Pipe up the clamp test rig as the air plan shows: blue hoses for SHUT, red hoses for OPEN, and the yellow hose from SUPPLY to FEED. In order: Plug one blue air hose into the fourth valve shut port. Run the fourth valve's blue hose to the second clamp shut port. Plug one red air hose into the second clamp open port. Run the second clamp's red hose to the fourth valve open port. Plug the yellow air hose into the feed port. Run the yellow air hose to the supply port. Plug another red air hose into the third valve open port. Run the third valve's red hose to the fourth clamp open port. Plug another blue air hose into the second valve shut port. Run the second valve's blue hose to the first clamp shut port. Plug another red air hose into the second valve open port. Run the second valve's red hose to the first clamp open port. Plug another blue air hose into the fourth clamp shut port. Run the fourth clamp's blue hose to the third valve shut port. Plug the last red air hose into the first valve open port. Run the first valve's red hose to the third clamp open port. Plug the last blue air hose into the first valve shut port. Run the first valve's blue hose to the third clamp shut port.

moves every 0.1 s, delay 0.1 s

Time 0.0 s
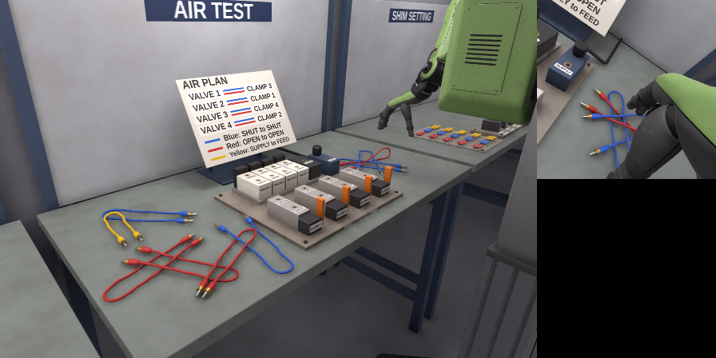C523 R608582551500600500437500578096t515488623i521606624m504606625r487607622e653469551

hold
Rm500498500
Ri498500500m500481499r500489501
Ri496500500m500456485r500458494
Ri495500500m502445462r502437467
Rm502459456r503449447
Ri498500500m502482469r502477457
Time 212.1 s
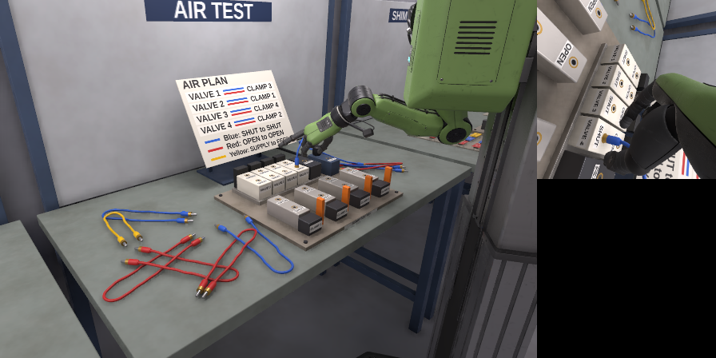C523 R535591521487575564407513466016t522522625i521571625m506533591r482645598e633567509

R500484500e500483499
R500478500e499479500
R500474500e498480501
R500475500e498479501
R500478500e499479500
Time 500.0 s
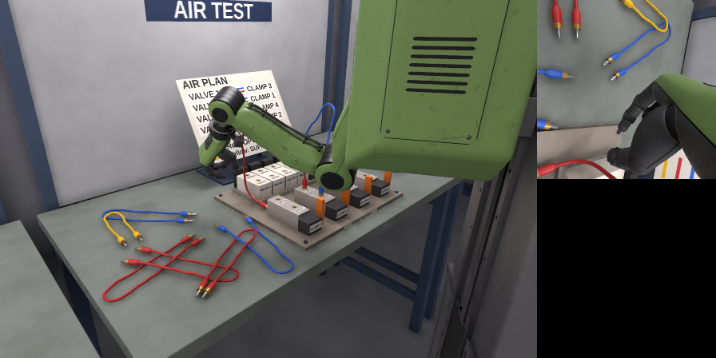C523 R474591480538574555410543504008t520527624i521566625m506533591r488581621e540575445

R500500500500500499500
R502503501499501498500
R503507502499502497500
R505509503498503496500
R506512504498503495500
R507515505498504495500
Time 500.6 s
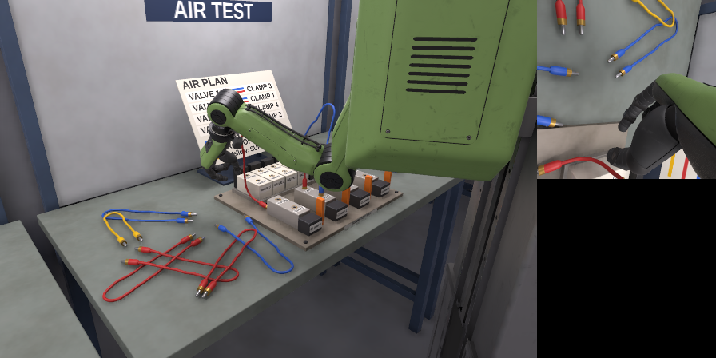C523 R476594480543573553412547506008t520527624i521566625m506533591r488581621e540575445

R509518505497505494500
R510519506496505493500
R509519506496505492500
R509518506497505493500
R508516505498505495500
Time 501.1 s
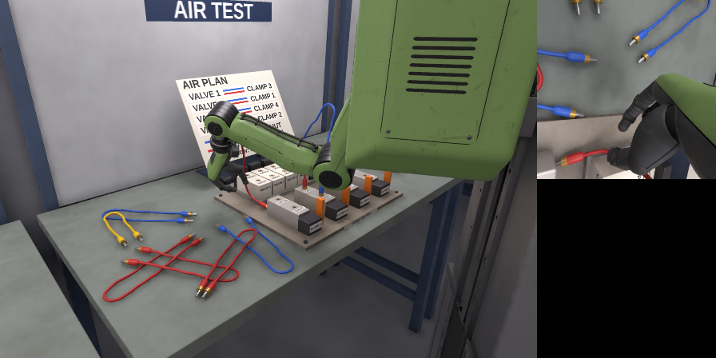C523 R481603483557570544420559510008t520527624i521566625m506533591r488581621e539575446

R507514504498504496500
R506511503498503496500
R505509503499502497500
R503507503499502498500
R502504501
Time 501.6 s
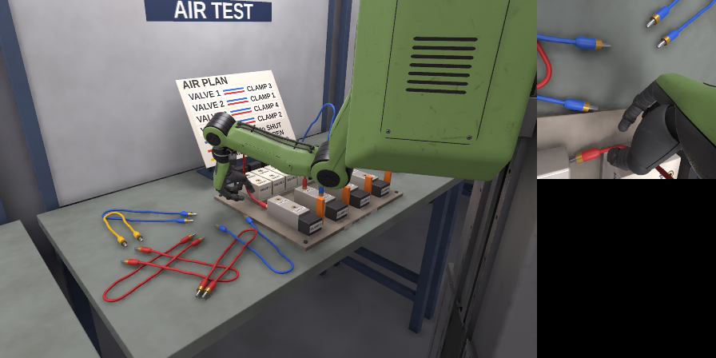C523 R485610485565566538426566514008t520527624i521566625m506533591r488581621e539574446

hold
hold
hold
R500500500t500503500i500498500r500497500
hold
Ri500498500r500498500
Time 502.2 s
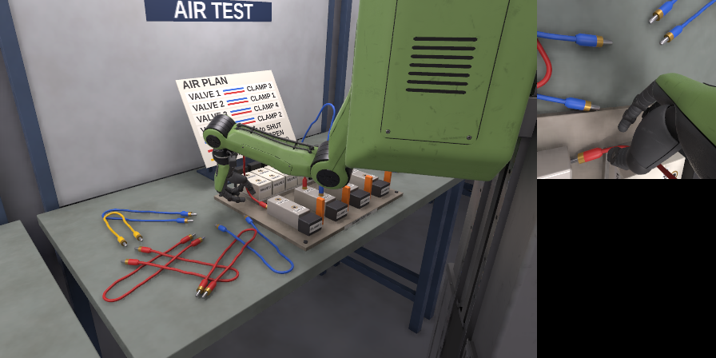C523 R485611486566565537427566514006t520528624i521565625m506533591r488579621e538574447

hold
hold
hold
hold
hold
hold
hold
hold
hold
hold
hold
Rt500504500i500499500r500505500
hold
Ri500499500
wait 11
R500500500501498502500
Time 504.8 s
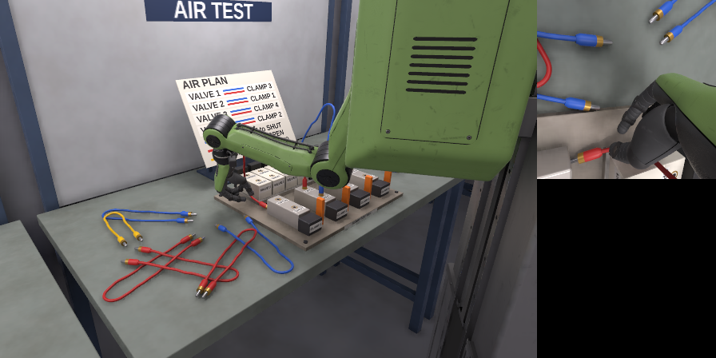C523 R485611486566565537427566514000t520533624i521562625m506533591r488583621e538574447

R500500501503496504500
R501499501504495506500
R502498500505494507500
R502499500506493509500
R502499501506492509500
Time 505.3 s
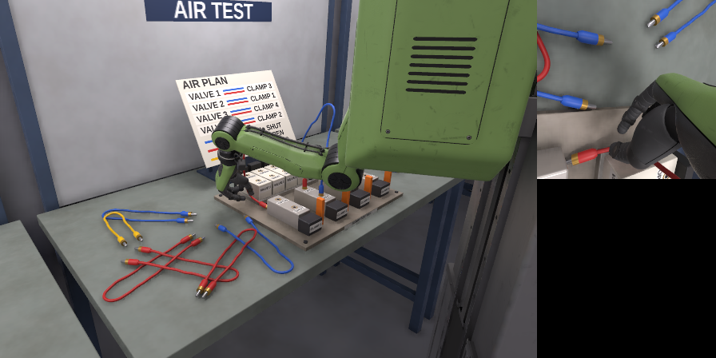C523 R485611486556569547419558512000t520533624i521562625m506533591r488583621e545575446

R503500501506491509500
R504501501506491509500
R504502503506493508500
R503503506505494507500
R503505508
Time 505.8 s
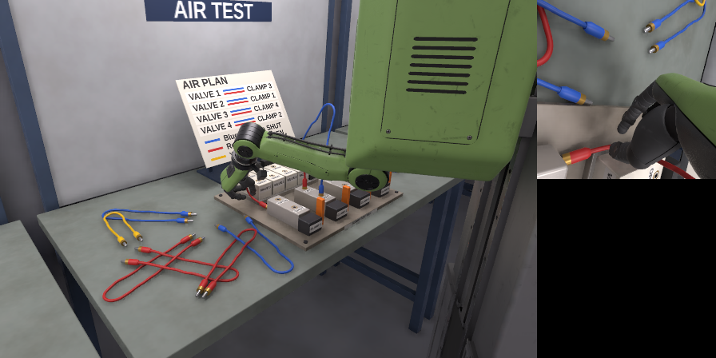C523 R486612488536570562410543505000t520533624i521562625m506533591r488583621e559576447

R503507507
R503506506500500500500
R503505505500500500500
R503504504
R502503503500500499500
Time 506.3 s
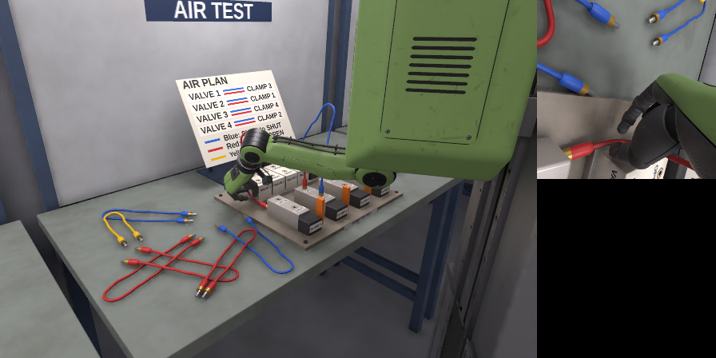C523 R488615492534569564409541505000t520533624i521562625m506533591r488583621e563574448

hold
hold
hold
R500500501
R500501501
R500501501
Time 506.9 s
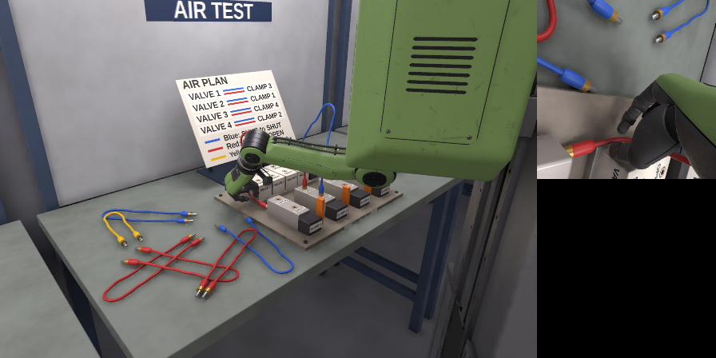C523 R488615493535568564409542505000t520533624i521562625m506533591r488583621e563574449

Rt499500500
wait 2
Rt500511500i500492500r500490500
Rt499514499
Rt500511499
Rt500503499
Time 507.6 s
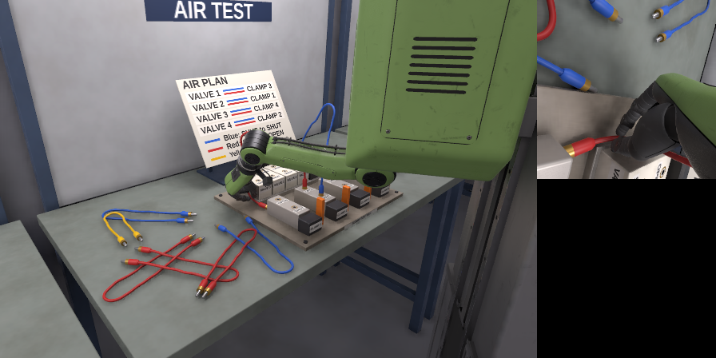C523 R488616493535568564409542505000t520540625i521558626m506534592r488575622e563574449

Rt500501499
hold
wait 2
Rt500502499
hold
hold
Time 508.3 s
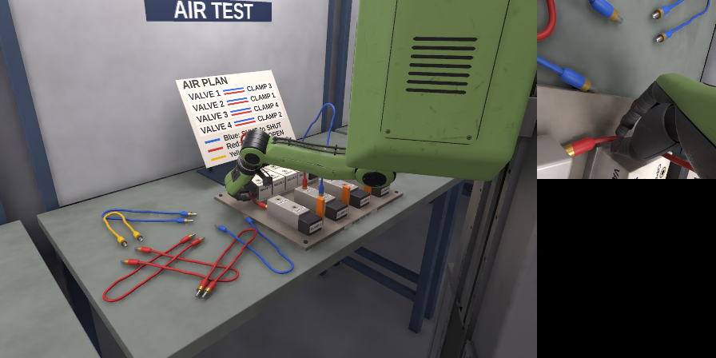C523 R488616493535568564409542505000t520538625i521557626m506533591r488573621e563574449

hold
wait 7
Rr499491501
Rr500484495
Rr500485495
Rr501485494
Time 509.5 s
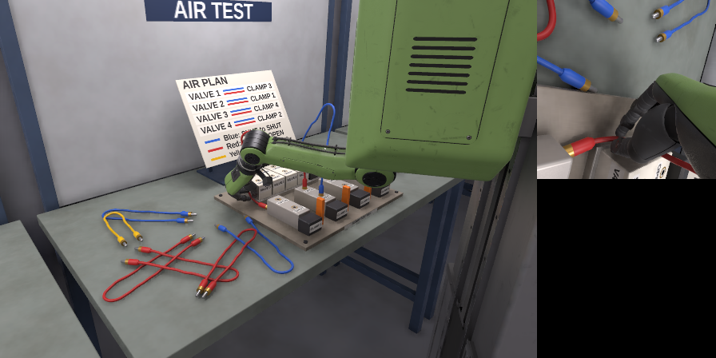C523 R488616493535568564409542505000t520538625i521557626m506533591r487565621e563574449

Rr501486493
Rr502487492
Rr502488491
Rr502491492
Rr501493494
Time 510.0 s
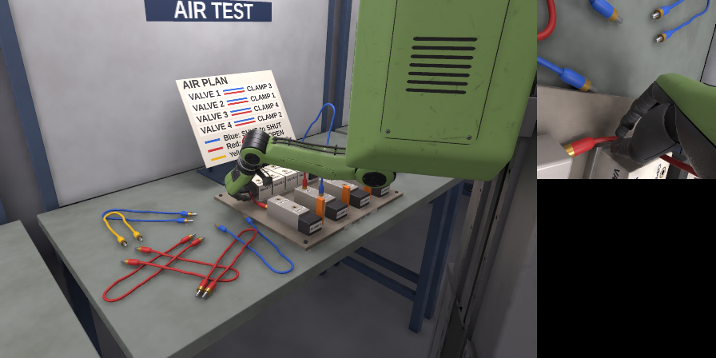C523 R488616493535568564409542505000t520538625i521556626m506533591r489544610e563574449

hold
hold
hold
hold
hold
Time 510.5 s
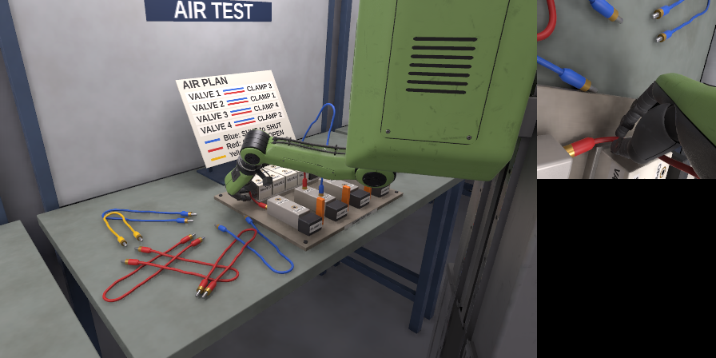C523 R488616493535568564409542505000t520538625i521556626m506533591r490540607e563574449

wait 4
R499497500
R498494500
R498491500
R498489500501500500500
R497486500
